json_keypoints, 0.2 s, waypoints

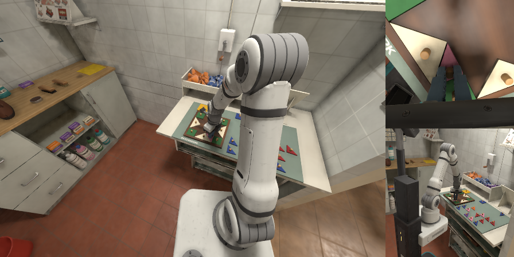R 482 81 38, 0 0 -100, 77 -64 0, 10. Base. Camera 0 156 662, 64 5 -76, 8 -100 0
{"arm": {"points": [482.0, 80.4, 158.0, 470.8, 90.2, 38.0, 494.2, 70.9, 38.0]}, "base": [0.0, 0.0, 0.000]}

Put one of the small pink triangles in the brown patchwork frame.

{"arm": {"points": [481.9, 81.7, 158.0, 464.8, 96.1, 38.0, 499.5, 66.8, 38.1]}, "base": [0.9, 0.0, -0.001]}
